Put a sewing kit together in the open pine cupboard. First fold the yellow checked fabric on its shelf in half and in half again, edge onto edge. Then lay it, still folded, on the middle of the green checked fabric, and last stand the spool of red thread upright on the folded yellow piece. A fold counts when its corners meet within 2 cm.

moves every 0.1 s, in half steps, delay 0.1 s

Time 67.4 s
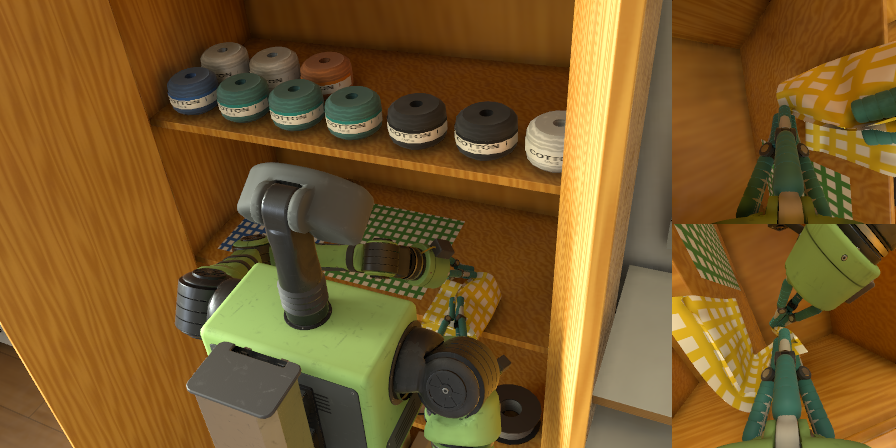C537 R527753503520477595461409486004e516765379 L535751523575556535493559420002e429732527

R476520515480500461500 L474520516494498492500
R476522515480500461500 L475522513494498492500
R478522514480500461500 L473524514493498490500
R477522512480500461500 L473524514493498490500
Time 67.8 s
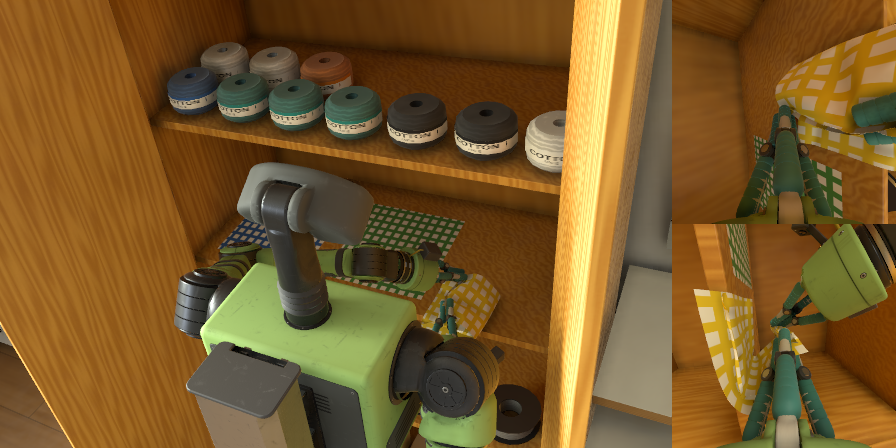C537 R522756506515485598440420497004e509765380 L530755525577554534497556417002e422735526

R477522512481500463500 L476522515494498492500
R479522511481500467500 L477520512496498493500
R482520509482500471500 L480520510497498495500
R486518507486500473500 L484518508497498495500
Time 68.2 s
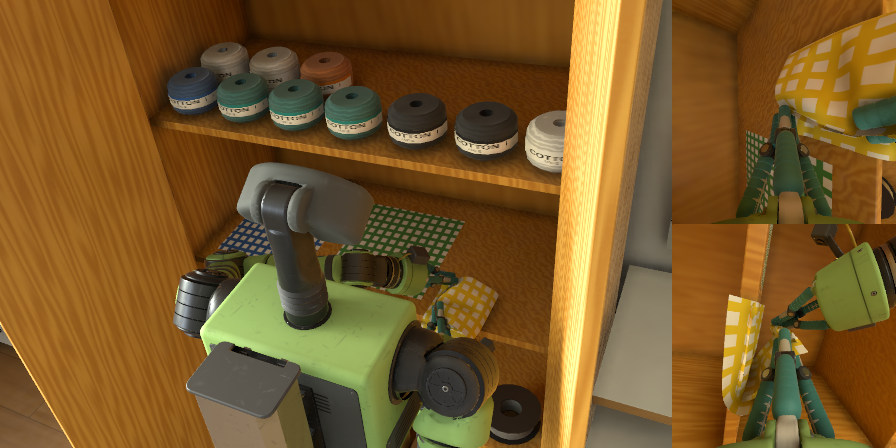C537 R518760508513493599424435505004e502765382 L526759528579551533501553415002e414737524

R488514506488500477500 L488516506
R489512506491500482500e473494509 L490514507498500496500
R491510505493500486500e475494508 L491512505
R493508504494500489500e481496507 L493508504
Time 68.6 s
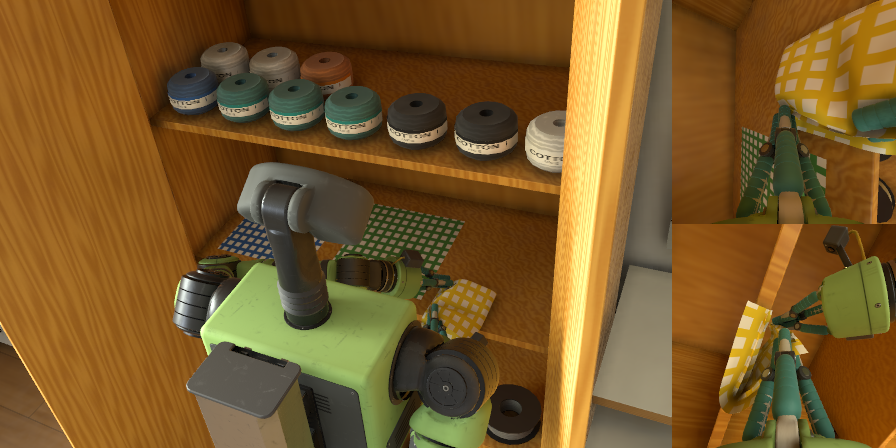C537 R516763509512499599416447509004e496764383 L524762529580550533503552414002e410739523

Re488498504
L498502501
hold
hold
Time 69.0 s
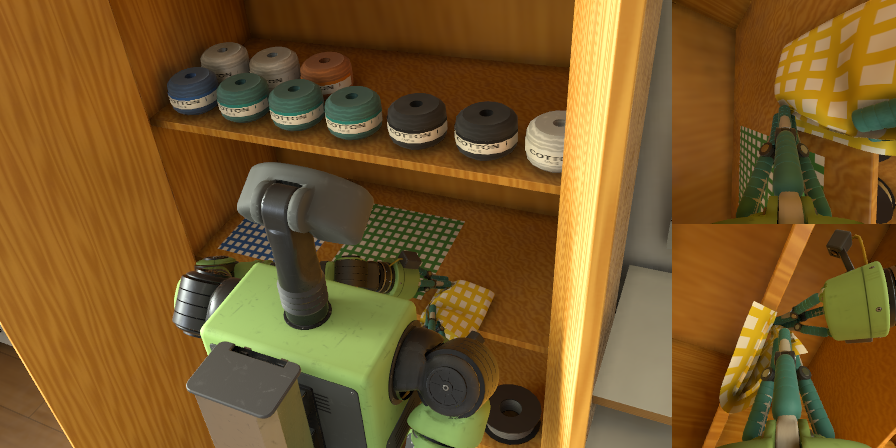C537 R516764509512500599414450510004e494763384 L523762529580550533503552414002e408739522

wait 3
R496500502 L495500503
R493500504 L491500505
R489502506 L489500506
R489506506 L491502505
L495502503
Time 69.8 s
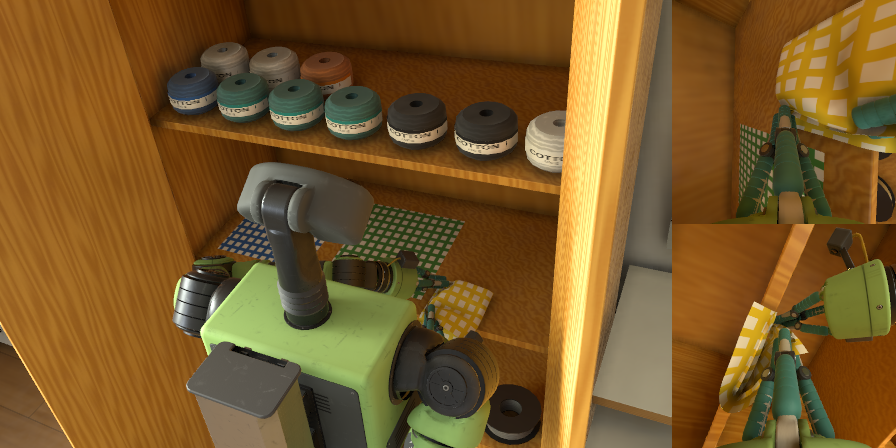C537 R515764510512500599414450510004e493763385 L522762530580550533503552414002e407739522

hold
L498500501
hold
hold
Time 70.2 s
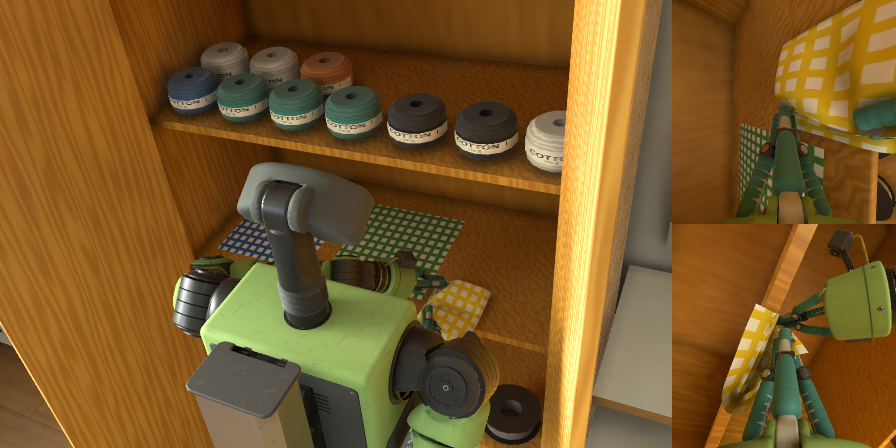C537 R514764510512500599414450510004e493763385 L521763530580550533503552414002e406738522

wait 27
L500498500499500498516
L500496500
L500494500
L497492499
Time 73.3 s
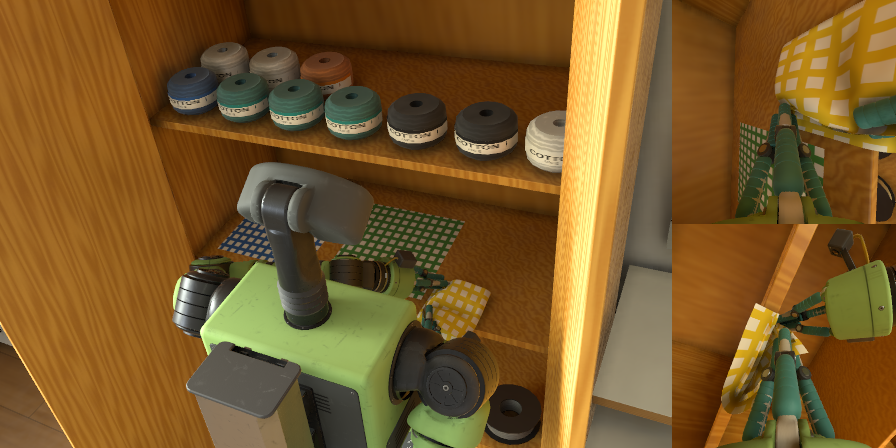C537 R514764510512500599414450510004e493763385 L521762530581549533503551414015e406738522

L488484495
L477472491501502502500
L474462489503506510500
L478456489504510521500
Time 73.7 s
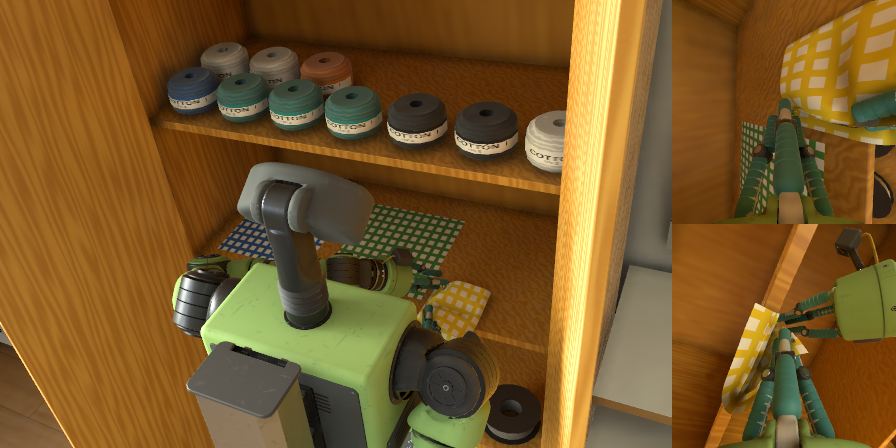C537 R514764510512500599414450510004e493763385 L519760530581549532503551414018e404737522

L489458492507516530500
L500462496509518534500
L505466497509520538500e548426540
L509472495509520538500e554430535
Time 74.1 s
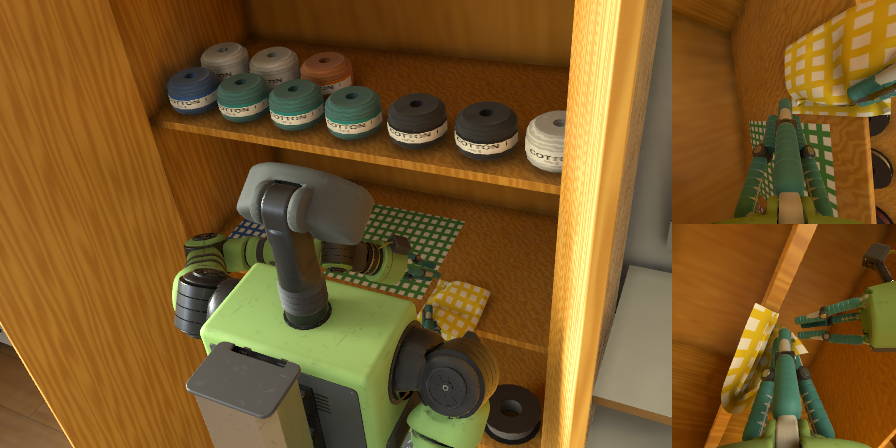C537 R514764510512500599414450510004e493763385 L517752528575560528488554417018e406727528

L512478494509520538500e560434529
L519488493508520537500
L527496491508520537500
L530504489508520537500
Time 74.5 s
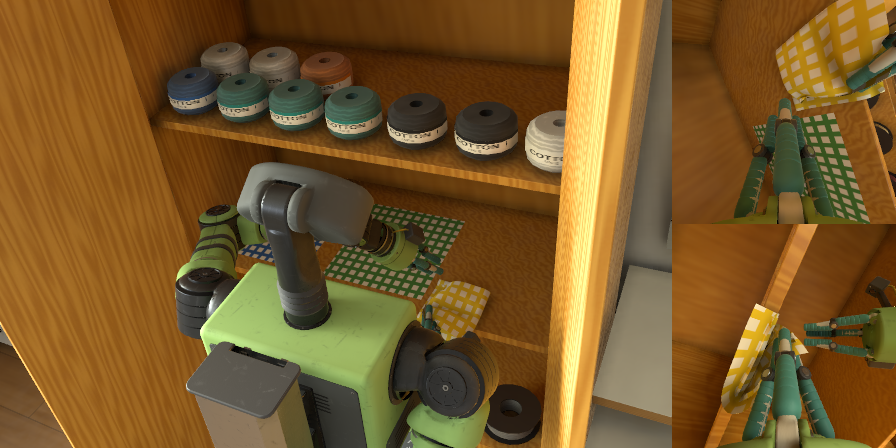C537 R514764510512500599414450510004e493764385 L519748527562575523466553422018e417715534

L532508488510520537500
L532508488510520537500
L530506489510520536500
L528506488508518532500
